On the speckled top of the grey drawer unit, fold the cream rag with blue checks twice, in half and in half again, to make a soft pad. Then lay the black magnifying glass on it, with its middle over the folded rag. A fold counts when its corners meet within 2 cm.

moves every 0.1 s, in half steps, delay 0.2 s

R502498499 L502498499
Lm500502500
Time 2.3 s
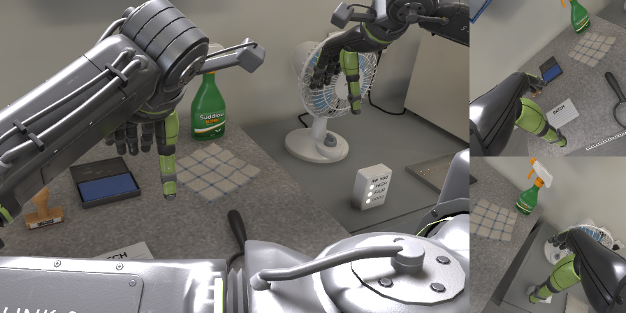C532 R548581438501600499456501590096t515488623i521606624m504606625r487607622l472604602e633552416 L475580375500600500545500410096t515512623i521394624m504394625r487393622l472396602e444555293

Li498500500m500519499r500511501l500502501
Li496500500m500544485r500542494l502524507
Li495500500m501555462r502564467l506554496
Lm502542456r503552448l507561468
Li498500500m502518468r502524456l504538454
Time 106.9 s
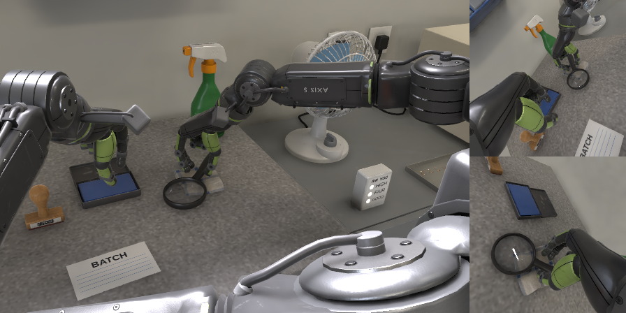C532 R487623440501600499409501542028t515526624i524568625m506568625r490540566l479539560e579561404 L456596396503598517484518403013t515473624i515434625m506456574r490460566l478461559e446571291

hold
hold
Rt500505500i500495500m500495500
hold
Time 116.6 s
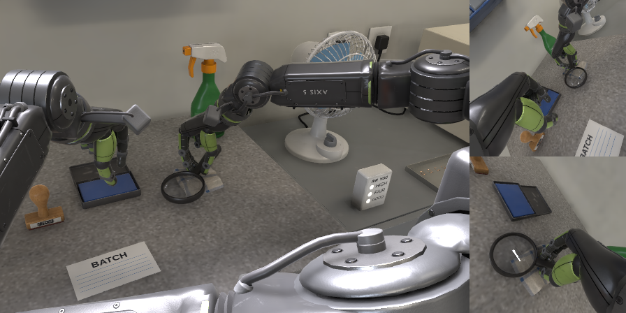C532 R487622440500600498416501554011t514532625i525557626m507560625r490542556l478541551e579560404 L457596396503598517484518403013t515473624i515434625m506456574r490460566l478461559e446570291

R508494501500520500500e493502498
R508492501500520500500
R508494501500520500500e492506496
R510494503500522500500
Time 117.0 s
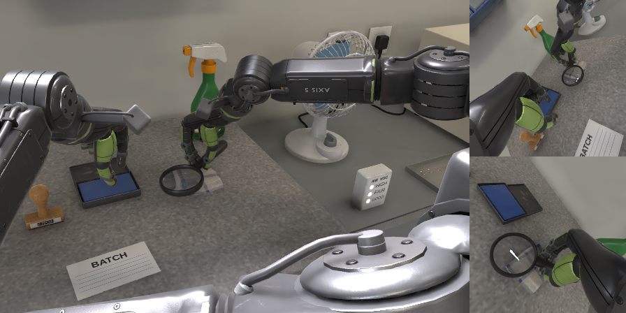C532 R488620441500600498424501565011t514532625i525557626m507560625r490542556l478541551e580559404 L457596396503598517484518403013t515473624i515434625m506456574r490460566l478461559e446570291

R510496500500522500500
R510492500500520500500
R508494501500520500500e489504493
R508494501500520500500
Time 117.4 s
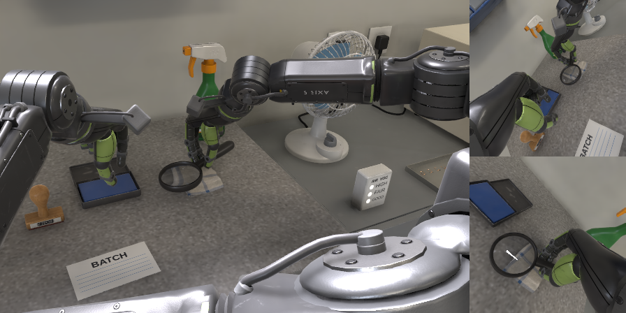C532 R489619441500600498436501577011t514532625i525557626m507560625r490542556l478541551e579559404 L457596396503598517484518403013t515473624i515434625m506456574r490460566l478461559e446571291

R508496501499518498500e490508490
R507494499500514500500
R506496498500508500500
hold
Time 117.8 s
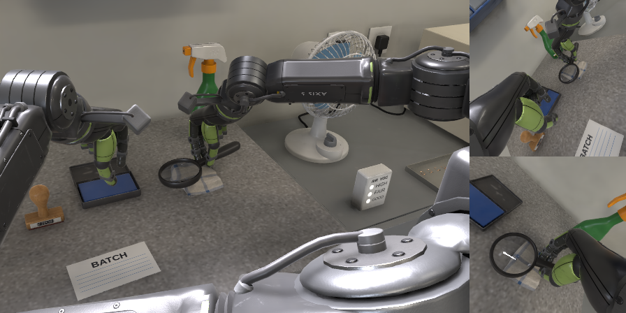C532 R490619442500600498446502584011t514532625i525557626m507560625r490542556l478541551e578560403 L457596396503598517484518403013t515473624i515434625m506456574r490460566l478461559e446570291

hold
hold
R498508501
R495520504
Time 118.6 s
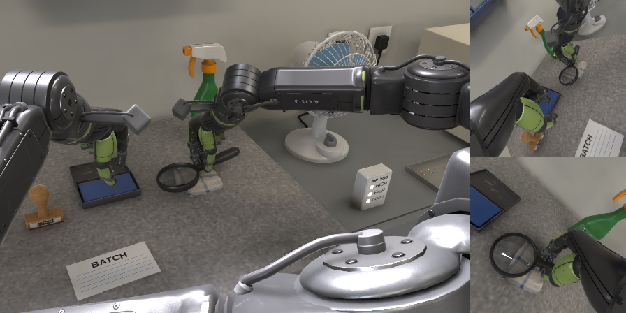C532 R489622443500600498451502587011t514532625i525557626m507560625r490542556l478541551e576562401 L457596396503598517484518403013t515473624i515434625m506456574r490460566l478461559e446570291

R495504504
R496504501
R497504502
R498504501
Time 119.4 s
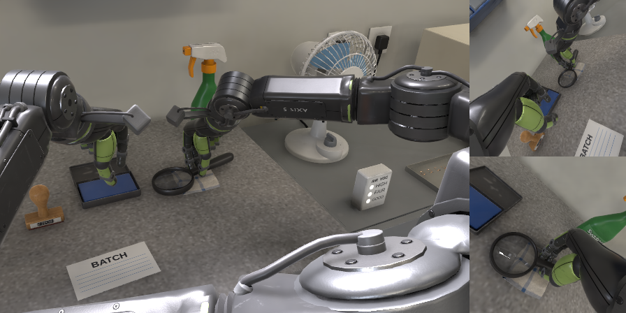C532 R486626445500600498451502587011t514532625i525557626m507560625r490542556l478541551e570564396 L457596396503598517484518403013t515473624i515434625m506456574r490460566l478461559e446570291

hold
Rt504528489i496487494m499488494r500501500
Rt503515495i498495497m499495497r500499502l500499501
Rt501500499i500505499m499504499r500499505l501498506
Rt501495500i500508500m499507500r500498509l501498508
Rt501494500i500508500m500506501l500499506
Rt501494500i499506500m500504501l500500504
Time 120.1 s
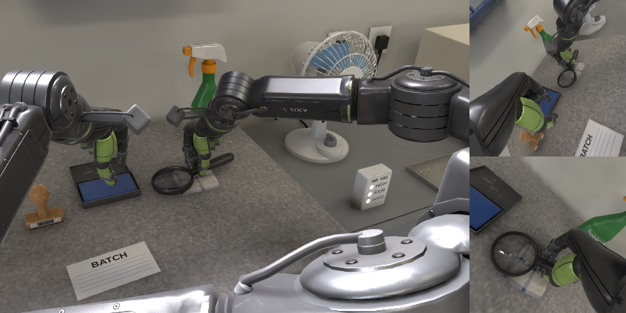C532 R486626445500600498451502587012t514532624i524558625m507560625r490542557l478541552e570564396 L457596396503598517484518403013t515473624i515434625m506456574r490460566l478461559e446570291

Rt500497500i499503500m500501500l500500501
Rr500500501
Rt500501500
Ri500502500
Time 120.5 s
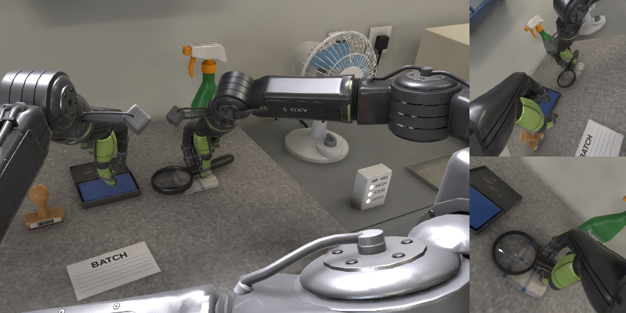C532 R486626445500600498451502587025t515527624i524567625m506567625r490540566l479539560e570564396 L457596396503598517484518403013t515473624i515434625m506456574r490460566l478461559e446570291

R503496498t500506499i500499500m500497499r500500499l500500499
R503494498t501511497i500496499m500495498r500500497l500500497
R503492498t501514496i500493499m500494498l501500497
R504492499t501509498i500495499r500500497
R504482499t500497501i500501500m500501501r500500497l501501498
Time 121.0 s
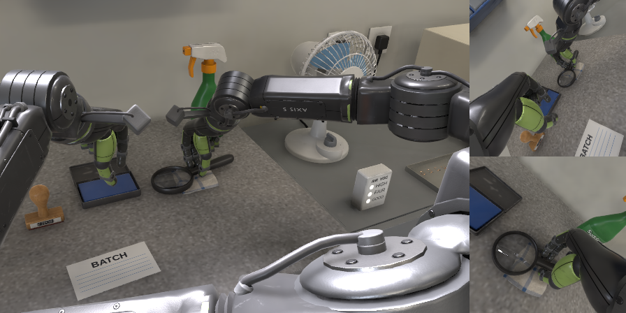C532 R486626445500600498451502587018t515532623i523566625m506564624r490540565l479539558e570564396 L457596396503598517484518403013t515473624i515434625m506456574r490460566l478461559e446570291

R506464498t499493502i500503501l500500498
R506450498501498502500t499489503i500505502m500505502r500501503l500500503
R509446498503496500500l499500503
R520452502510492503500t500495501
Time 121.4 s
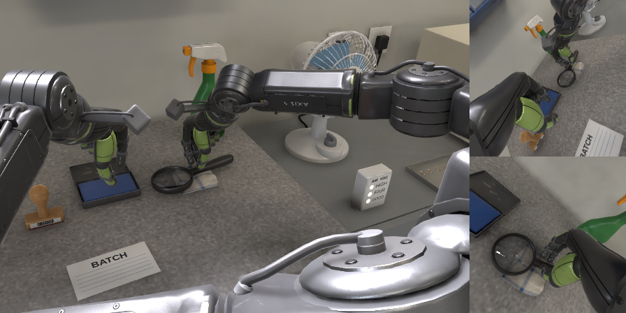C532 R486622445500600498451502587013t516535622i523563624m506563624r490540561l479540555e571562397 L457596396503598517484518403013t515473624i515434625m506456574r490460566l478461559e446570291

R538464506520484510500r500500502l500500502
R554476511528476513500
R565482512532470515500
R570486511535468516500e613512541
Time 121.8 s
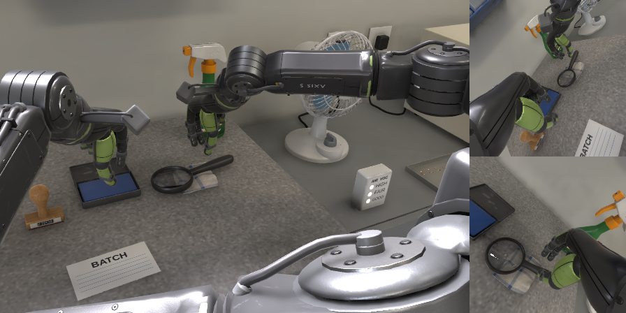C532 R490613446497600506445493583024t515528624i523567626m506566625r490541565l478540559e581557405 L456596395503598517484518403013t515473624i515434625m506456574r490460566l478461559e446570291

R571488510538466516500e617520530
R562490508534470514500e598520518
R539496505520480510500e559516507
R520498502512488506500
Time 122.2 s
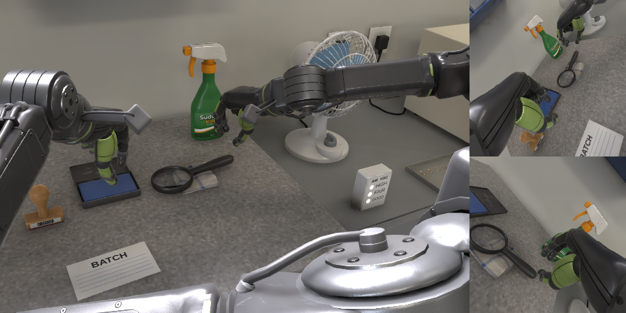C532 R502610450483595527432469566024t515528624i523567626m506566625r490541566l479539560e607558415 L457596396503598517484518403013t515473624i515434625m506456574r490460566l478461559e446571291

R513502500508492504500e522526498
R512500503508492504500e526544495
R510500500509492505500e524564489
R505496494509490505500e517604474
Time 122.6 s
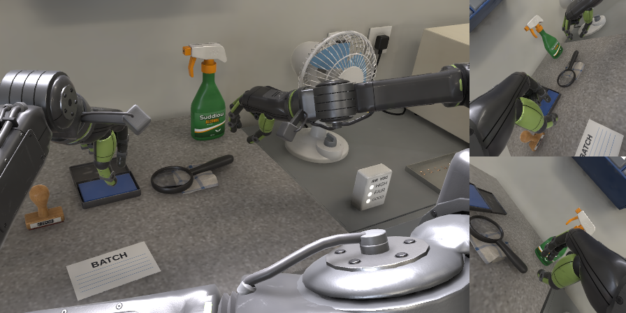C532 R509609451473588538426456550024t515528624i523567626m506566625r490541566l479539560e617562416 L457596395503598517484518403013t515473624i515434625m506456574r490460566l478461559e446570291

R515498503509492505500e518632455
R536510520515490506500e527630443
R545514526526482510500e541588452
R544516524533476513500e552540472
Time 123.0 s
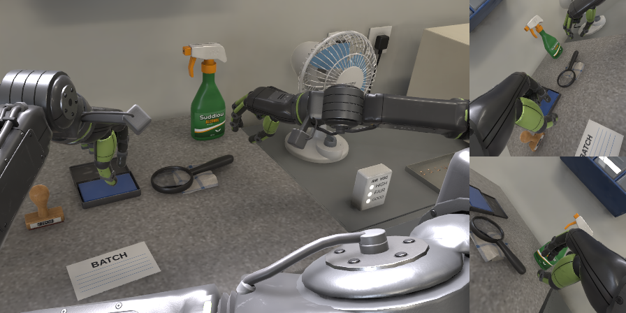C532 R510609451466584542424449541024t515528624i523567626m506566625r490541566l479539560e622583410 L457596396503598517484518403013t515473624i515434625m506456574r490460566l478461559e446571291

R541516524534472514500e550512486
R537518522532472515500e543500494
R536516520531474514500
R532514515527476512500
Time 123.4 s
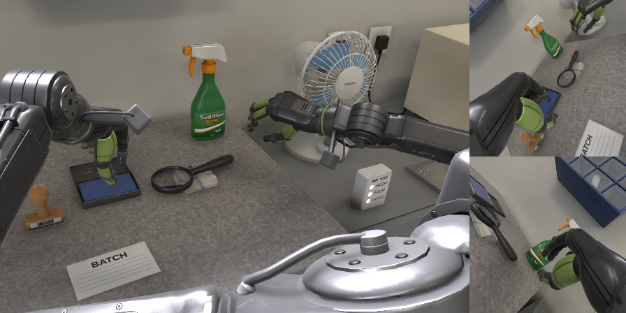C532 R518611456454573551424438519024t515527624i523567626m506566625r490541566l479539560e632594403 L457596396503598517484518403013t515473624i515434625m506456574r490460566l478461559e446571291

R527508512521482511500
R516504508513488507500
R507500502
hold
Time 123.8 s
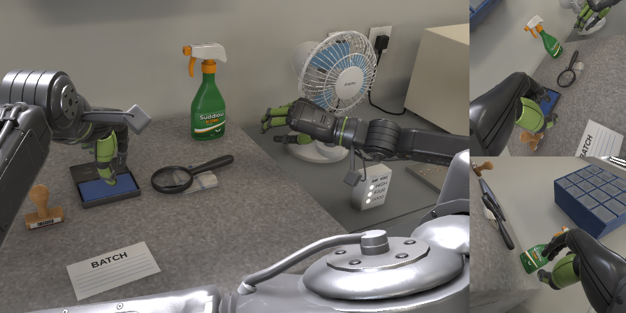C532 R525614461437554555430430489024t515527624i523567626m506566625r490541566l479539560e638593403 L457596396503598517484518403013t515473624i515434625m506456574r490460566l478461559e446571291

hold
hold
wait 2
R500498500
hold
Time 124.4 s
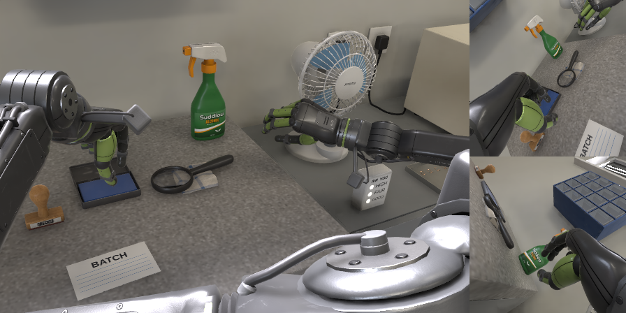C532 R525615461435553554431429486024t515527624i523567626m506566625r490541566l479539560e638593403 L457596396503598517484518403013t515473624i515434625m506456574r490460566l478461559e446571291

hold
R502498499
hold
L507500502498496501500t500498500i500502500
L518506516497488500500t501494499i501506499m500500499r500500499l501500499
L533512535497478500500t500499500i500501500m500500501r500500501l501500500
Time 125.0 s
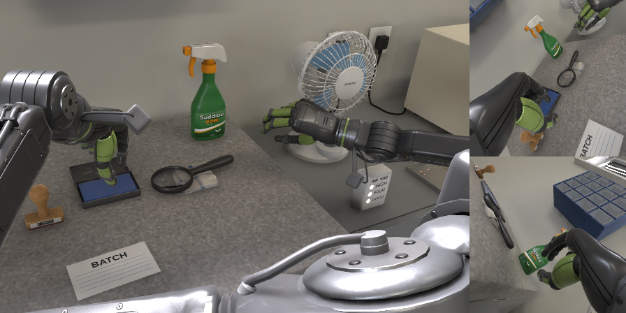C532 R525615461435553554431429486024t515527624i523567626m506566625r490541566l479539560e638593403 L457596396503598517484518403013t515473624i515434625m506456574r490460566l478461559e446571291

L549520553494466499500t500501500i500499500m500500501
L558526564492458499500r500500501l500500501
L564528572492452499500
L565528574493450501500
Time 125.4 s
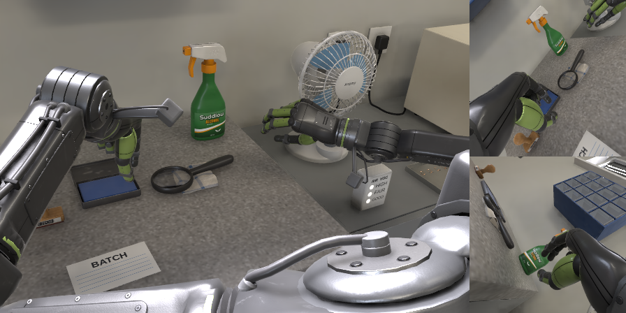C532 R525615461435553555431429486024t515527624i523567626m506566625r490541566l479539560e638593403 L463599403501599514501514401010t515471624i515436625m506456574r490460566l479461559e447574300

L566528575493450501500
L564530572492452499500
L559532566492456499500
L551534559494460499500
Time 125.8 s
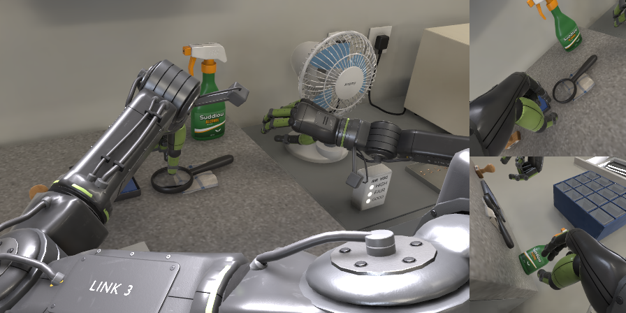C532 R525615461435553554431429486024t515527624i523567626m506566625r490541566l479539560e638593403 L476606419498600508536508407012t515472624i515435625m506456575r490460566l479461560e457579323

L543534552496466498500
L538532546495470497500
L531528537496476498500
L522520526499484498500
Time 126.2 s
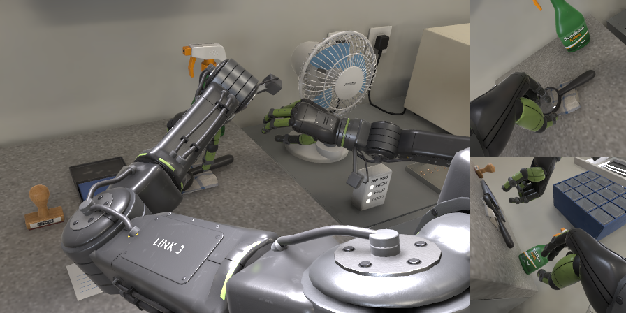C532 R525615461435553554431429486024t515527624i523567626m506566625r490541566l479539560e638593403 L488613432499600503562503422012t515472624i515435625m506456575r490460566l479461560e472582342

L509508511500492500500
hold
hold
L499498496
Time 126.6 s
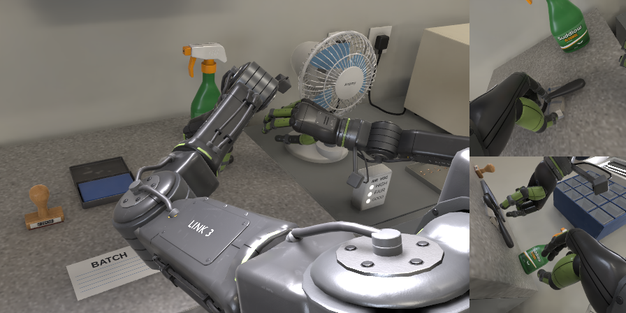C532 R525615462435553554431429486024t515527624i523567626m506566625r490541566l479539560e638593403 L493618438500600500572500430012t515472624i515435625m506456575r490460566l479461560e482582350

hold
hold
L498498497
hold
hold
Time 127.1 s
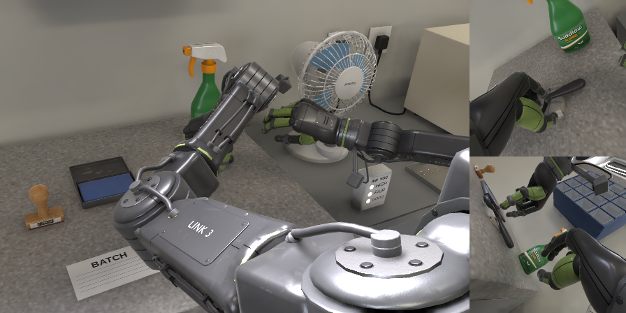C532 R525615461435553554431429486024t515527624i523567626m506566625r490541566l479539560e638593403 L493618438499600500572500430012t515472624i515435625m506456575r490460566l479461560e482582350

hold
L500506497502500503500
L503516498506500505500
L505522496509500508500
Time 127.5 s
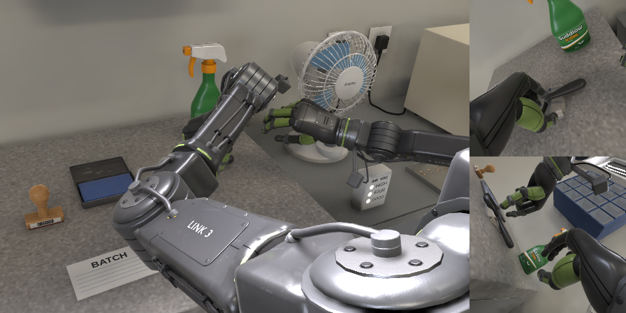C532 R525615461435553554431429486024t515527624i523567626m506566625r490541566l479539560e638593403 L492618438499600500572501430012t515472624i515435625m506456575r490460566l479461560e482582350

L505524496509500508500
L503522498506500505500
L502520499504502505500
L499514498
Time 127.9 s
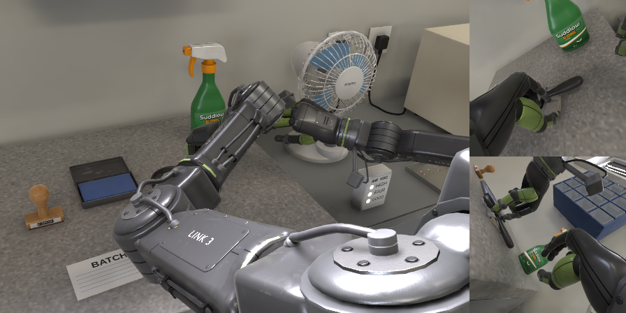C532 R525615461435553554431429486024t515527624i523567626m506566625r490541566l479539560e638593403 L493624438494600506572509431012t515472624i515435625m506456575r490460566l479461560e482585348

L499508498
L499504498
L500504497
L500506497
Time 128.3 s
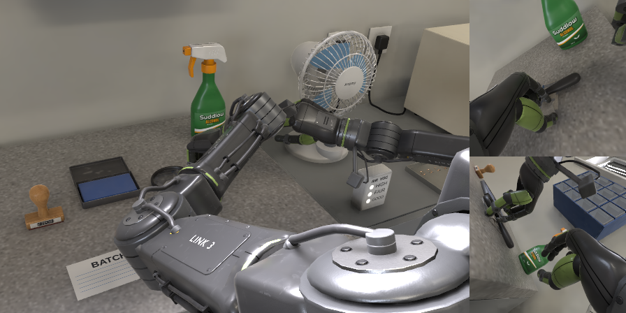C532 R525615461435553554431429486024t515527624i523567626m506566625r490541566l479539560e638593403 L493627439492599507571511430012t515472624i515435625m506456575r490460566l479461560e482587347

L499506498
L499508498i499499500
hold
Lt500501501i499499501
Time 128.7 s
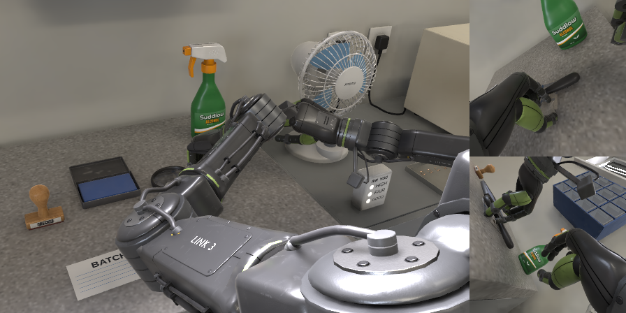C532 R525615461435553555431429486024t515527624i523567626m506566625r490541566l479539560e638593403 L493627439492599508571511430011t515472624i515435625m506456575r490460566l479461560e482588347

hold
Lt501501501
L499508496500498500500
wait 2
L498508497t502498500i501504499
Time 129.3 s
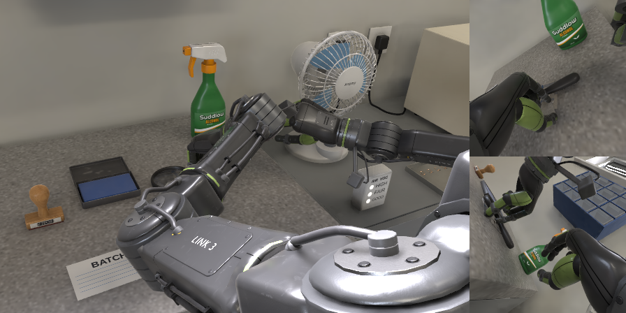C532 R525615461435553554431429486024t515527624i523567626m506566625r490541566l479539560e638593403 L493627439492599508571511430012t514472624i515434626m506456575r490460566l479461560e483587347

Lt501495500i501507499
L494506499
L493506501t501494500i500505500
L492506503t500494499i500504500
L494506502t500494500i500504501
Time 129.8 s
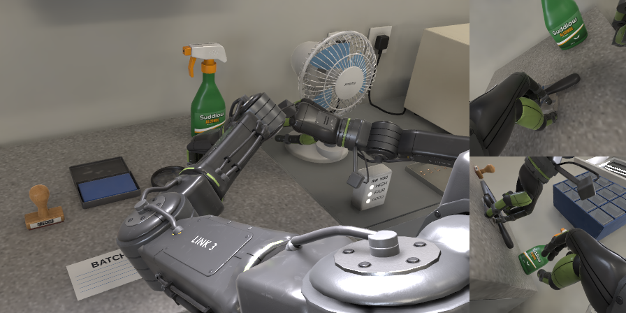C532 R525615461435553554431429486024t515527624i523567626m506566625r490541566l479539560e638593403 L493627439493599508571511430006t515469625i516440625m506456575r490460566l479461560e483587347

L493506501i500504501
L493504501t501495500i501505500
Lt501494500i501506499
L496506498t501494499i501506498
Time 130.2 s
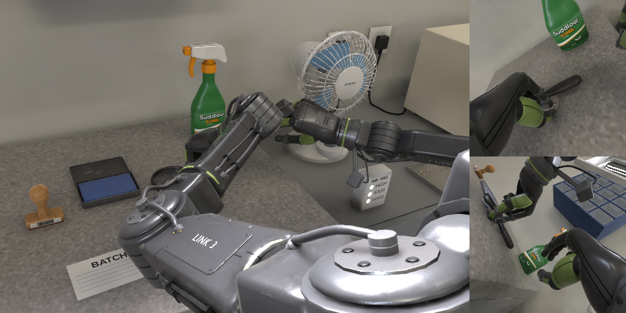C532 R525615461435553554431429486024t515527624i523567626m506566625r490541566l479539560e638593403 L492627440492599508571511430000t514464625i516446626m506456575r490460566l479461560e483587348

L496506498t501493499
Li501504499
Lt502485495i502512496m500500498r500500498l500500498
L498506497t503477491i504520491m500500497r500500497
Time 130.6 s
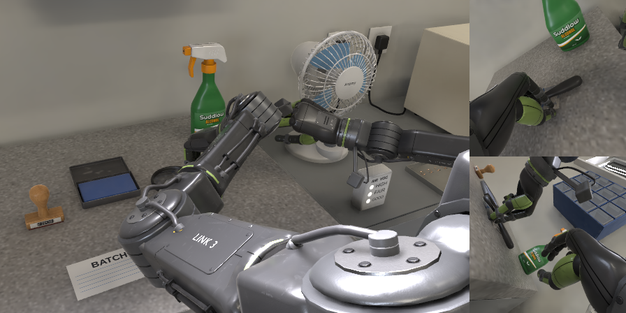C532 R525615461435553554431429486024t515527624i523567626m506566625r490541566l479539560e638593403 L492627441492599508571511430000t514463625i517448626m506456575r490460566l479461560e483587348

Lt503472488i504525488m500500497l501500497
Lm500500497r500500497
Lm500500497r500500497l501499497
Lm500500497r500500497
L498500497m500500497r500500497l500500498
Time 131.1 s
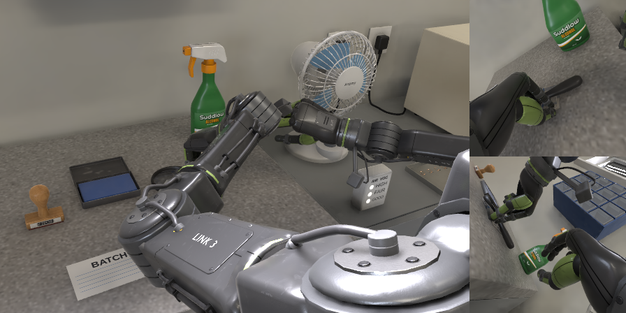C532 R525615461435553554431429486024t515527624i523567626m506566625r490541566l479539560e638593403 L491627441492599508571511431000t515462625i517449626m506456571r490460563l479461557e483587348

L496492498m500500497r500500497l500500498
L494484499m500500497l500500498
L494478499m500500497r500499497l500499498
L498482497m500500497l500499498
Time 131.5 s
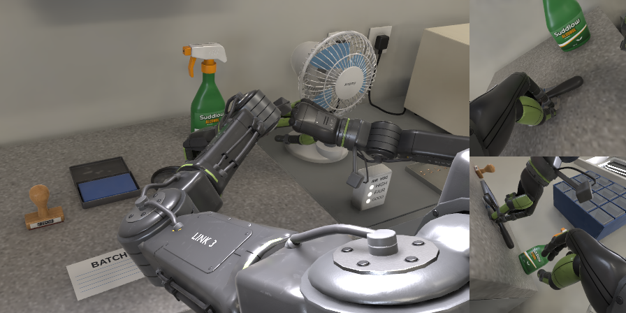C532 R525615461435553554431429486024t515527624i523567626m506566625r490541566l479539560e638593403 L491627441492599507571511431000t515462625i517449626m506456567r490460560l479460554e483587348

L500490497m500499498
Lm500499498r499499499l500499499
hold
Lr499499499
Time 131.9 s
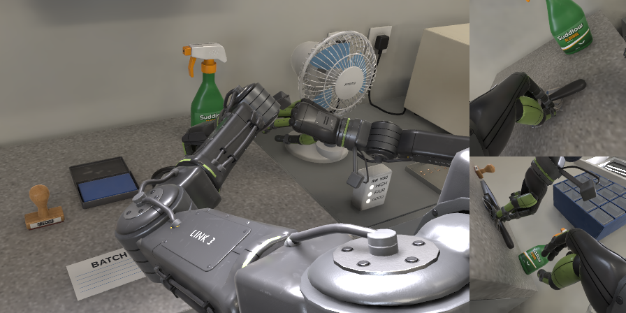C532 R525615461435553554431429486024t515527624i523567626m506566625r490541566l479539560e638593403 L491624441492599507571511431000t515462625i517449626m507456564r490459557l478459551e482585348

L500502497r500498499
L500508497
L502512499
L502512499t503473489
L503506498t502477491i503519491m500500502r500501501l500500501
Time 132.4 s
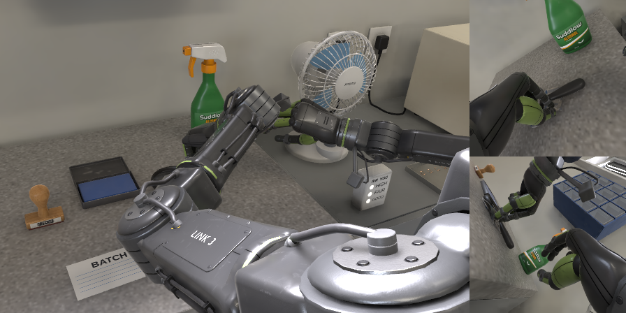C532 R525615461435553554431429486024t515527624i523567626m506566625r490541566l479539560e638593403 L491625441492599507571511431000t515462625i517449626m507455563r490457556l478458551e483586348

L503500495t501490496i500506497m500501506r500501502l501502503
L505498494t501502499i499493500m500501507r500502505l501503505
L502496493t501506499i499491500m500500506r500502508l500502504
L502494493t501507500i499490500m500500506l500501503
